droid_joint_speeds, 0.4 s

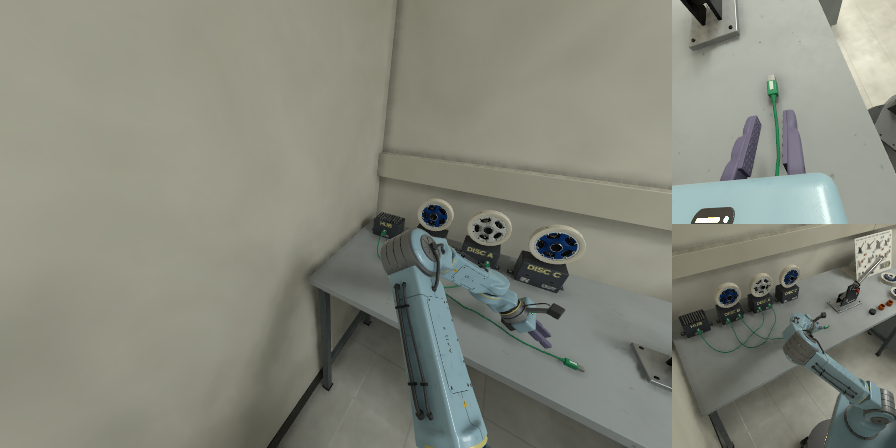R joints -11 57 -60 108 -29 46 -86, 403 -359 60, -50 -68 -54, -80 60 0, 27. Torso joints 473. Base. Camera 30 185 626, 87 1 -50, 1 -100 0

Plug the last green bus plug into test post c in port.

[0.05, 0.03, 0.01, 0.02, 0.02, -0.05, 0.03, 0.63, 0.000, 0.000, 0.000, 0.000]
